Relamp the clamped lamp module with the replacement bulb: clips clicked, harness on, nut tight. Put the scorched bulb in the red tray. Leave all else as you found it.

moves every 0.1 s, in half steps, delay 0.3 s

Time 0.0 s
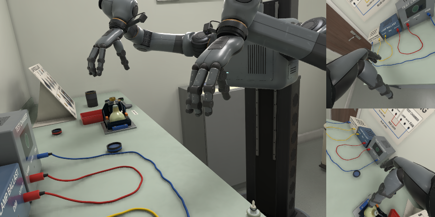C515 R458519461500600500428500430096t517487622i529606624m506607625r482607621e480498563 L525534381500600501571500570096t517513622i529394623m506393625r482393621e623529388

hold
B500500495
B500500482
R499500502 L499500502 B500500464
R498500506 B500500447
L496498505 B500500437
L496498505 B500500433
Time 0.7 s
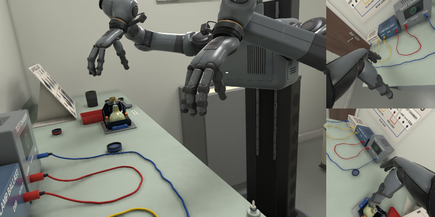C515 R456519467500600500425500434096t517487622i529606623m506607625r482607621e482498569 L519534384499600501574500567096t517513622i529394623m506393625r482393621e617529387

B500500435
B500500442
B500500452
B500500467
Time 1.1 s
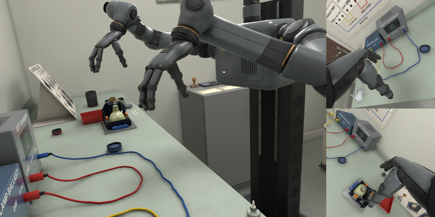C515 R450519498500600500414500450096t517487622i529606623m506607625r482607621e496498591 L495534403500600501586500551096t517513622i529394623m506393625r482393621e591529386

R501500498 L503500499 B500500486
R500500494 L504500495
hold
hold
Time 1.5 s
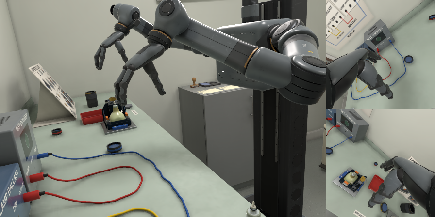C515 R449519514500600500409500459096t517487622i529606623m506607625r482607621e505498602 L484533415500600501591500541096t517513622i529394623m506393625r482393621e578529388

hold
hold
hold
hold
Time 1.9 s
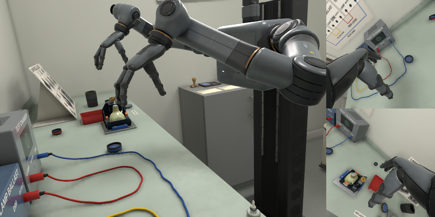C515 R449519512500600500409500459096t517487622i529606623m506607625r482607621e504498601 L485533414500600501591500542096t517513622i529394623m506393625r482393621e579529388

hold
hold
Lr501516502
Lr504543493
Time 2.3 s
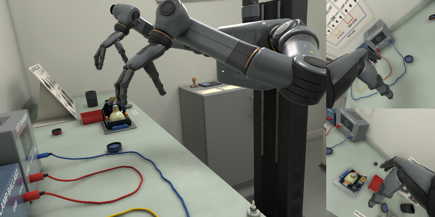C515 R449519512500600500409500459096t517487622i529606623m506607625r482607621e504498601 L485533414500600501591500542096t517513622i529394623m506393625r482393621e579529388

Lr505562466
Lr503549449
Lr501524457
Lr500505479
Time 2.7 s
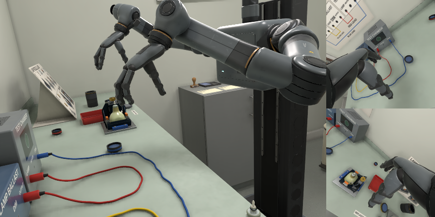C515 R449519512500600500409500459096t517487622i529606623m506607625r482607621e504498601 L485533414500600501591500542096t517513622i529394623m506393625r486436613e579529388

Lr500501493
Lr500500495
hold
Rr501485501
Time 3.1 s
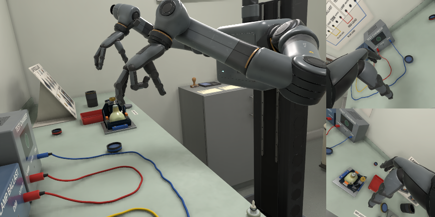C515 R449519512500600500409500459096t517487622i529606623m506607625r482607621e504498601 L485533414500600501591500542096t517513622i529394623m506393625r487460571e579529388

Rr504457493
Rr505438466
Rr503450449
Rr501476457
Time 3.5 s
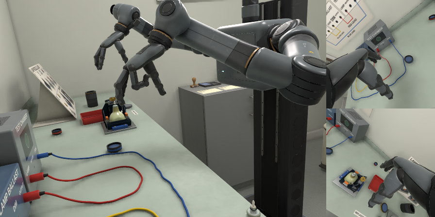C515 R449519512500600500409500459096t517487622i529606623m506607625r484589622e504498601 L485533414500600501591500542096t517513622i529394623m506393625r487460567e579529388

hold
Rr500499493
Rt500501501i500499501m500498500r500500495 Lt500498501i500501501m500502500
Rt500507502i499493501m500493500 L497500507500510500500t500493502i499507501m500507500
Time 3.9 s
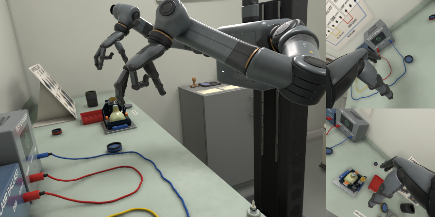C515 R449519512500600500409500459096t517487622i529606623m506607625r487540573e504498601 L485533414500600501591500542096t517513622i529394623m506393625r487460567e579529388

Rt500511502i499489501m500488500r500501498 L494500515500522500500t500489502i499511501m500512500
Rt500510501i499486500m500488500 L489500523500532500500t500490501i499514501m500512500
Rt500511500i499488500m500488500 L485498533500544500500t500488500i499512500m500512500
Rt500510500i499488500m500488500 L482498540500556500500t500490500i499511500m500512500
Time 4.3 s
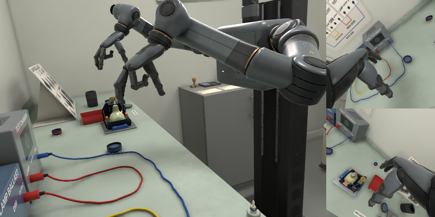C515 R449519512500600500409500459090t517493624i528599625m506600625r487540567e504498601 L484534416500600501594500535090t517507624i528401625m506400625r487460567e579530388

Rt500511500i499487500m500488500 L480498546500566500500t500489500i499511500m500512500
Rt500513500i499489500m500488500 L476498549502570501500t500488500i499512500m500512500
Rt500511500i500495500m500495500 L476498551502572501500t500489500i499512500m500512500
Rt500503500i500497500m500495500 L478498551500572500500t500490500i499507500m500511500
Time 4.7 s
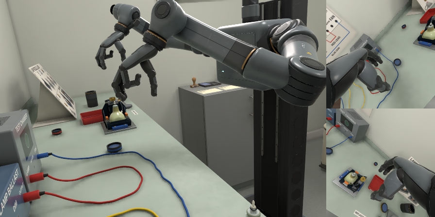C515 R449519512500600500409500459065t517504624i527585625m506587625r487540567e504498601 L481534423501600500600499501065t517495624i527414625m506413625r487460567e577530388

Rt500502500m500497500 L478498550500570500500t500491500i499506500m500505500
Rt500499500i500499500m500499500 L480498546502562501500t500500499i500502500
Rt500512498i500494499m500495498r500500498 L484498541502554501500t501486497i499510498m500508498r500500498
Rt500503500i500499500m500499500r500499500 L488498530500544500500t500498500i500501500m500502500r500499500
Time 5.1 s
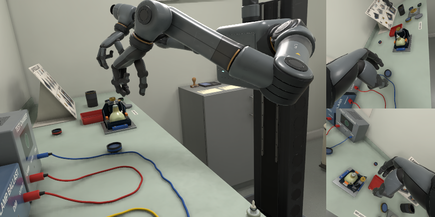C515 R449519512500600500409500459046t517514624i526577625m506577625r487540567e504498601 L476533435501600500583499444037t517481624i526427625m506428625r487460567e567529393

Rt500509499i500496500m500495499r500500499 L491498522499532502500t500490499i500505499m500505499r500500499
Rt500497501i500503501m500502501r500500501 L495498513499516502500t499503501i500496501m500497501r500500501
L499500504500506500500
Ri500503500
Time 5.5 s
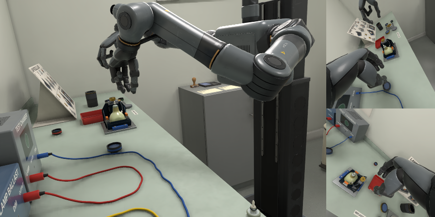C515 R449519512500600500409500459037t517520623i526574624m506575624r487540566e504498601 L472533442501600500559499419026t517474623i525432624m506432624r487460566e559527398

Rt500498500m500501500
hold
hold
hold
R503502497499502497500
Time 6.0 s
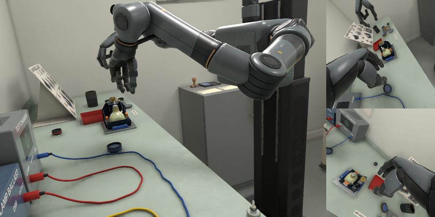C515 R449519512500600500409500459042t517518624i526576625m506576624r487540567e504498601 L472533443501600500557499418030t517476623i526430625m506429625r487460567e558527399

R505504493494504493500
R509508488487506489500
R516512482483510483500e500502500
R520514478479514477500e500502500
R522512472473518470500e498508499
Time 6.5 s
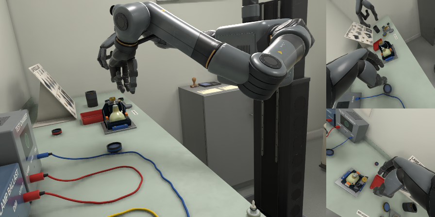C515 R450520511505600495408502461042t517518624i526576625m506576624r487540567e504499601 L472533443501600500557499418030t517476623i526430625m506429625r487460567e558527399

R523512468470522462500e498508499
R524512466468526455500e499508502
R525508465466532450500e498510499
R524504462463538442500e498512499
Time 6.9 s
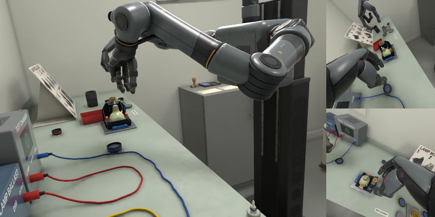C515 R456522504525593474406517472042t517518624i526576625m506576624r487540567e503500601 L472533443501600500557499418030t517476623i526430625m506429625r487460567e558527399

R519498462463542436500e499514502
R512494464464546428500e498512499
R501490466463552419500e499516502
R492484467463556414500e498522499
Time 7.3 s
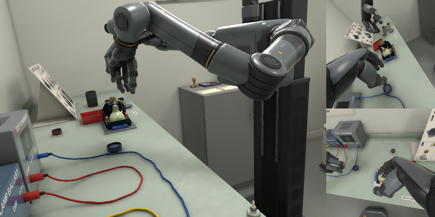C515 R461522495548566442415551488042t517518624i526576625m506576624r487540567e503503601 L472533443501600500557499418030t517476623i526430625m506429625r487460567e558527399

R488474454459558408500e498520499
R491456434450554414500e495524496
R497444426447548423500e493526495
R495442431448546426500e496524494 Le500500500
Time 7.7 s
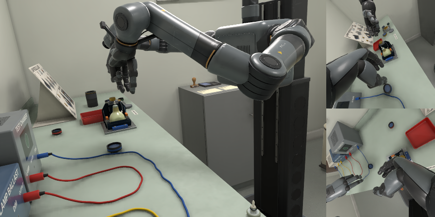C515 R460518487545520413452588495042t517518624i526576625m506576624r487540567e503505600 L472533443501600500557499418030t517476623i526430625m506429625r487460567e558527399

R487450445451546423500e496524494
R478464459454546420500e496524494
R474476473458546421500e496522494
R476486478464544428500e495524491
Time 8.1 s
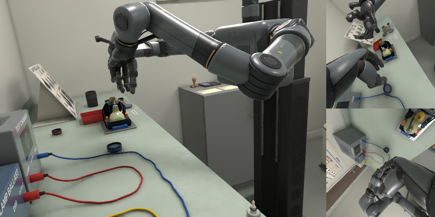C515 R456503470499463407509592463042t517518624i526576625m506576624r487540567e501512599 L472533443501600500557499418030t517476623i526430625m506429625r487460567e559526399

R483492483470542439500e492516488
R489504489477540444500
R493518497482540443500
R487520510480542432500e494516489
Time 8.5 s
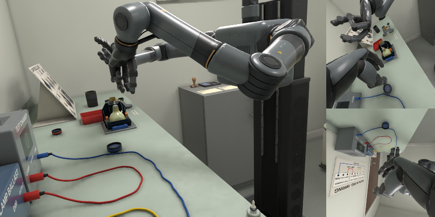C515 R449499466447454429536564432042t517518624i526576625m506576624r487540567e500516597 L472533443501600500557499418030t517476623i526430625m506429625r487460567e558527399

R469502529469544415500e495512491
R455484543458540406500
R458474548450536403500 L500498500
R472478545451530406500e500500500
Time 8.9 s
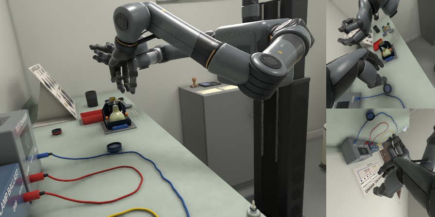C515 R443504470411483457537530412042t517518624i526576625m506576624r487540567e498518594 L472533443501600500557499418030t517476623i526430625m506429625r487460567e558527399

R487484538454528411500e499502497
R501490530460524416500e499504497
R511494526463522419500
R516508524470522424500
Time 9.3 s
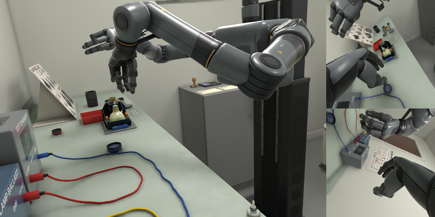C515 R436502479409532475519480404042t517518624i526576625m506576624r487540567e498518594 L472533443501600500557499418030t517476623i526430625m506429625r487460567e558527399

R512536529483526424500
R505568536497530426500
R501584541507530434500
R503584542513528445500
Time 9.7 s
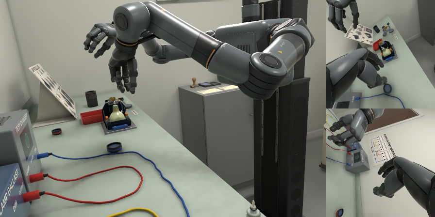C515 R440506486443579476476456413042t517518624i526576625m506576624r487540567e498518594 L472533443501600500557499418030t517476623i526430625m506429625r487460567e558526399

R506576539515526452500
R510560534514522460500
R511546526512518468500
R511536521510514476500
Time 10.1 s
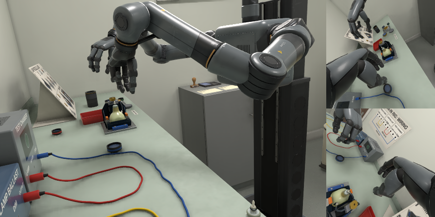C515 R442525495479597491443480420042t517518624i526576625m506576624r487540567e499518595 L472533443501600500557499418030t517476623i526430625m506429625r487460567e558526399

R509524516507510483500
R505514510504506489500
hold
hold
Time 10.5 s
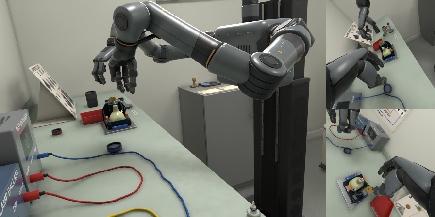C515 R445533500498600499432498427042t517518624i526576625m506576624r487540567e499518595 L472533443501600500557499418030t517476623i526430625m506429625r487460567e558526399

hold
hold
R502520501
R502540501
R500548500
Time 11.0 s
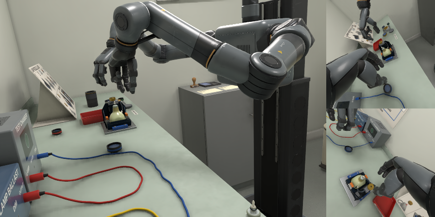C515 R445534501500600500431500427042t517518624i526576625m506576624r487540567e499518595 L472533443501600500557499418030t517476623i526430625m506429625r487460567e558526399

R500542500
R500524500
hold
R500500500
